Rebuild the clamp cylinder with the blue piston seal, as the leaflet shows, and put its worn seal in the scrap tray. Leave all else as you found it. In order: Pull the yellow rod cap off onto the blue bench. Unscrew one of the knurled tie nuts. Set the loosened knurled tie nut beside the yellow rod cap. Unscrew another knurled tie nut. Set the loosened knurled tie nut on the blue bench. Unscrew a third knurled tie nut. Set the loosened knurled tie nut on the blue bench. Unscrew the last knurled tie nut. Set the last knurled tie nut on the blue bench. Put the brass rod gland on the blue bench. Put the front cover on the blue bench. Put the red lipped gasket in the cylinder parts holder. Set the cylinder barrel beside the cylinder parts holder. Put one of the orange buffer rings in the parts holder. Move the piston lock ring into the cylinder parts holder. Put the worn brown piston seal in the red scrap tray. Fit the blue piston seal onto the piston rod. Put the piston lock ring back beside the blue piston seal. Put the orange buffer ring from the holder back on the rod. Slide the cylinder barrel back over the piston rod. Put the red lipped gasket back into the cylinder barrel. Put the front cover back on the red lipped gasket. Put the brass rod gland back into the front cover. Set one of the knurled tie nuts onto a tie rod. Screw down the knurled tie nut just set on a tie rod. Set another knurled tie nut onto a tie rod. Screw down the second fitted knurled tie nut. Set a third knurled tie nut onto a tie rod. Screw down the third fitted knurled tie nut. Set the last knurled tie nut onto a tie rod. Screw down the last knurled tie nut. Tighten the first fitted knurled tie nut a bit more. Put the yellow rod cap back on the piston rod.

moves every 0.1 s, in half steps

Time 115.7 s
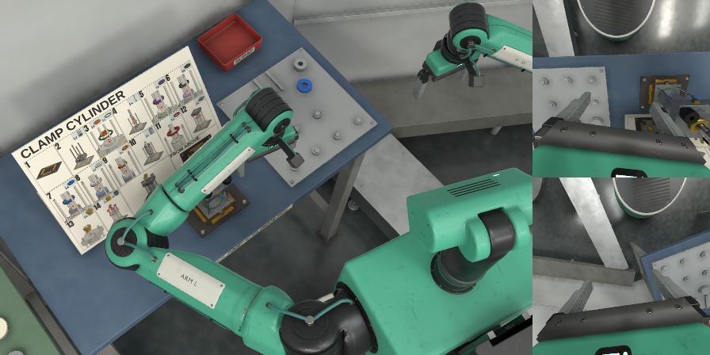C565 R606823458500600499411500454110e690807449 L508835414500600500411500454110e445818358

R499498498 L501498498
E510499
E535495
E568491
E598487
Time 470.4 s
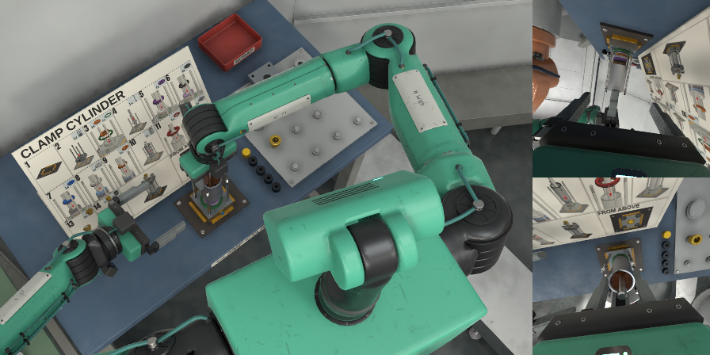C565 R479829401500600501577500564047e565763435 L456827385573520565433501574110e380776273

R503498499
hold
hold
hold
R503496499
R503494499
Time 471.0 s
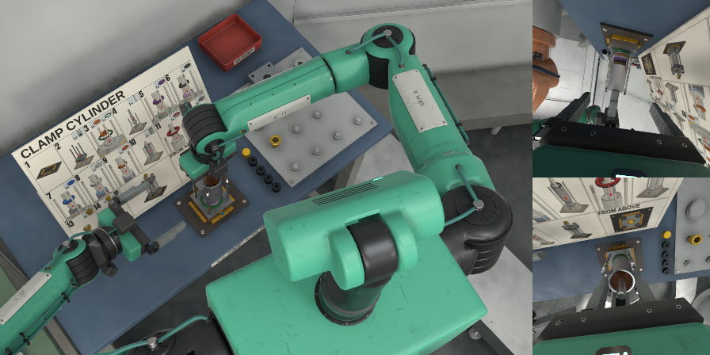C565 R479829401500600501577500564047e565763435 L456827385573520565433501574110e380776273

R501492498
R501490498
R503488499
R504486499
R504486499
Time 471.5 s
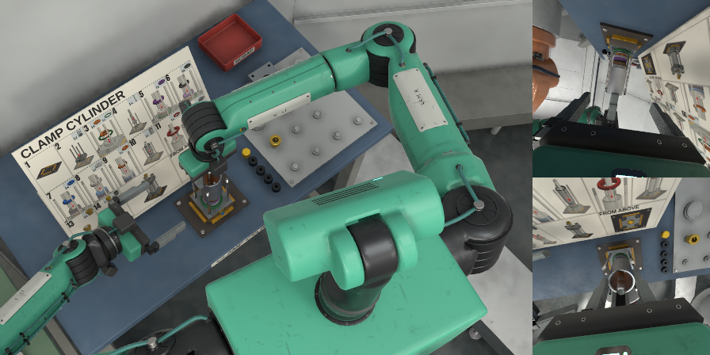C565 R479826401500600501577499564047e564762435 L456827385573520565433501574110e380776273

R504486499
R503486499
R502486501
R502490501
R503492499
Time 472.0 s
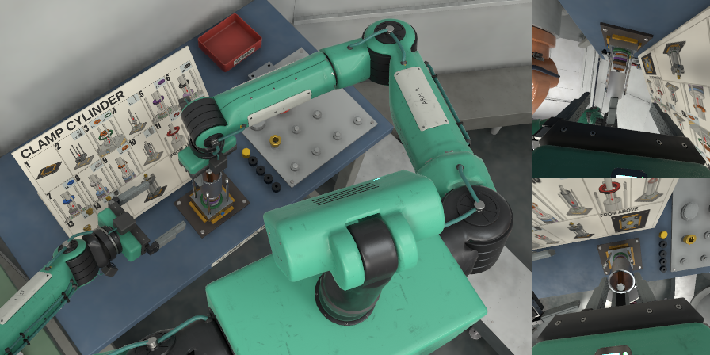C565 R479824401500600501577500564047e565760435 L456827385573520565433501574110e380776273

R503492499
hold
hold
hold
R503492499
R500484500
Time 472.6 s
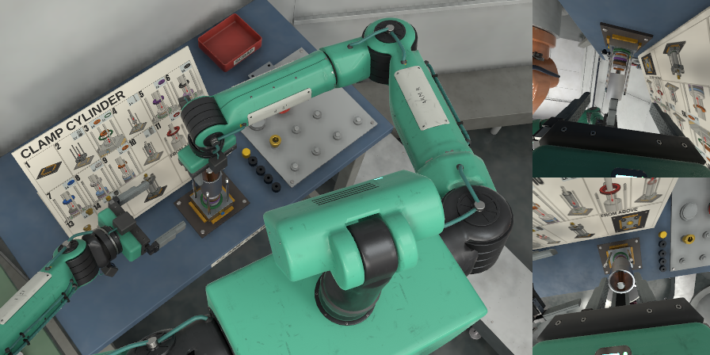C565 R479822401500600501577499564047e564760436 L456827385573520565433501574110e380776273

R501474498
R503468499
R503462497
R503458497
R504456499
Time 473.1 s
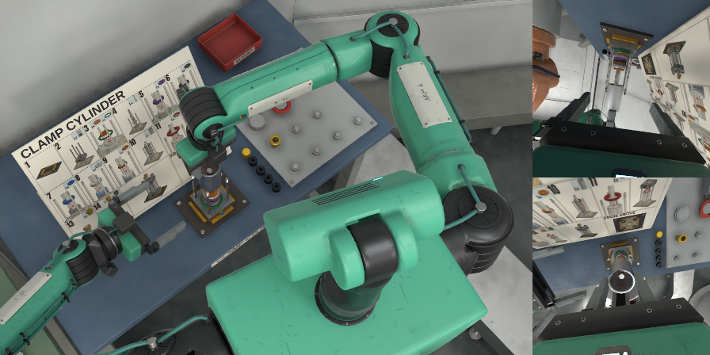C565 R478813401500600501577499564047e564755436 L456827385573520565433501574110e380776273

R504456501
R503456499
R503458499
R503458497
R503456499
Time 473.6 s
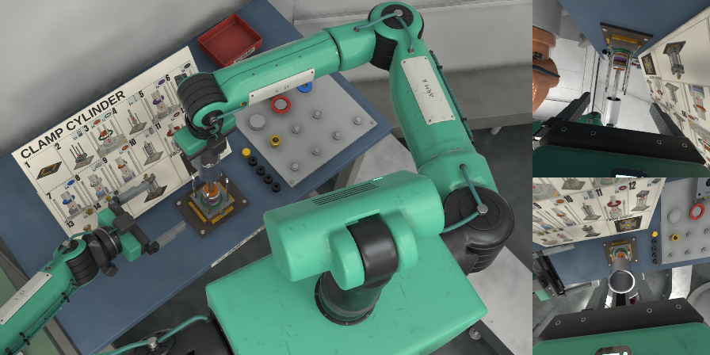C565 R479803401500600501577500563047e564750437 L456827385573520565433501574110e380776273

R505460497
R505468497
R504474499
R502482501
R502490501
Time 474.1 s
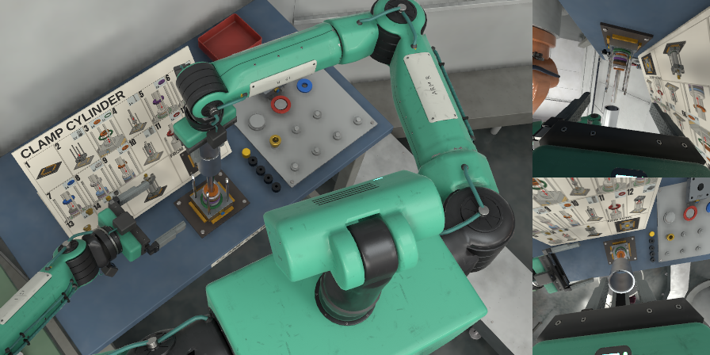C565 R479796401500600501577499563047e564746437 L456827385573520565433501574110e380776273

hold
hold
hold
R515496507
R525496519
R538496532
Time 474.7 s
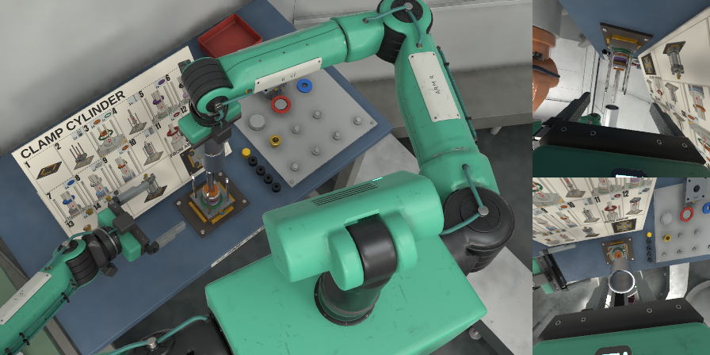C565 R482796404500600501577500564047e567746438 L456827385573520565433501574110e380776273

R547498543e556494509
R557498555
R563500564
R564506566
R560516567
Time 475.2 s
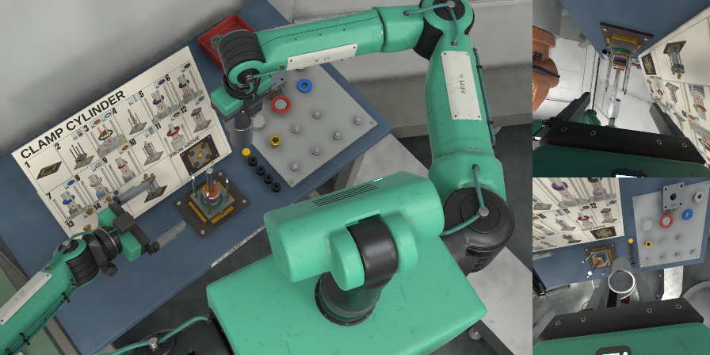C565 R496797419500600501577500564047e585745439 L456827385573520565433501574110e380776273

R555522569
R551526574
R547532573
R544536570
R544548563
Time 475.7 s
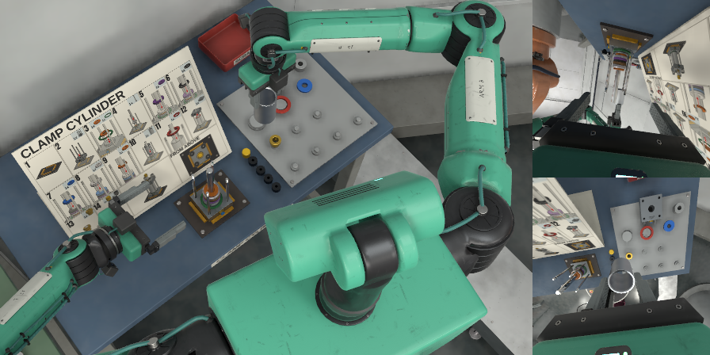C565 R508806439500600500577500564047e600749438 L456827385573520565433501574110e380776273

R542558557e537518491
R537566546
R531572538
R528578531
R525580525
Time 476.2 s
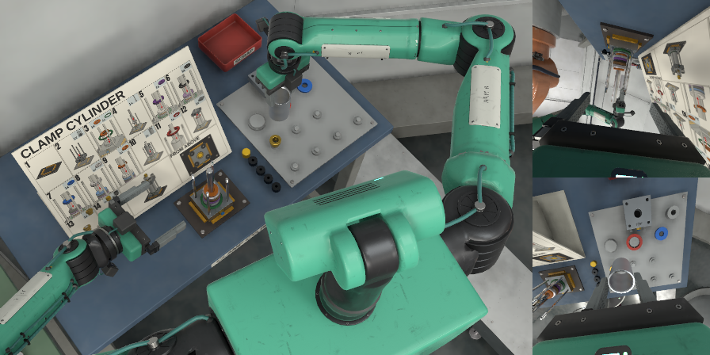C565 R517825450500600500577500564047e608756436 L456827385573520565433501574110e380776273

R516572516
R508558509
R501542503
R501528496
R501512496
